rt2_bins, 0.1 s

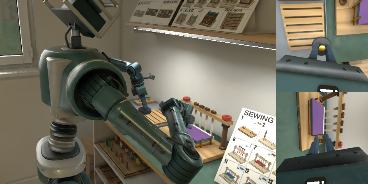R 478 -95 160, 71 41 -57, 49 29 82, 22. L 418 244 130, 30 -6 -95, -19 -98 0, 23. Base. Camera -128 -950 615, 37 88 -30, 92 -38 2

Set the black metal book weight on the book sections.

0 125 118 136 128 129 140 204 138 112 132 128 128 127 254 128 128 128
